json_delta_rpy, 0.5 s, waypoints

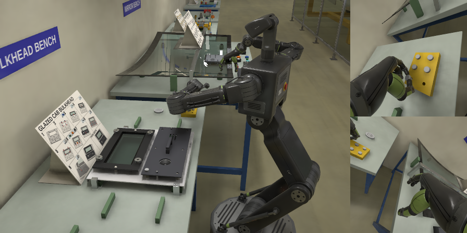R 379 -398 197, 0 0 -100, 98 18 0, 81, tips 15 -1 125, 24 94 126, 7 95 125, -10 40 66, -21 40 59. L 479 -3 34, 3 -1 -100, -93 36 -3, 6, tips 18 -32 106, 18 -61 108, 6 -44 66, -10 -41 59, -21 -41 53. Base. Camera -417 1529 846, 48 -76 -43, -85 -53 -1

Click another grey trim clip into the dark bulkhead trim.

{"right": {"position": {"x": 0.3, "y": -0.2, "z": -0.2}, "thumb": {"thumb_x": 0.3, "thumb_y": -0.6, "thumb_z": 0.0}, "middle": {"middle_x": 0.0, "middle_y": -0.2, "middle_z": 0.0}, "ring": {"ring_x": 0.0, "ring_y": 0.0, "ring_z": -0.1}, "little": {"little_x": 0.2, "little_y": 0.0, "little_z": 0.0}}, "left": {"position": {"x": -13.3, "y": 28.9, "z": 57.8}, "rotation": {"roll": 0.1, "pitch": 0.0, "yaw": -0.2}, "grip": 0.00, "thumb": {"thumb_x": -0.1, "thumb_y": -2.0, "thumb_z": -1.0}, "index": {"index_x": 0.8, "index_y": 4.5, "index_z": -2.1}, "middle": {"middle_x": 0.0, "middle_y": 0.0, "middle_z": -1.0}, "ring": {"ring_x": 0.0, "ring_y": -0.9, "ring_z": -1.0}, "little": {"little_x": 0.0, "little_y": 0.0, "little_z": -1.0}}}
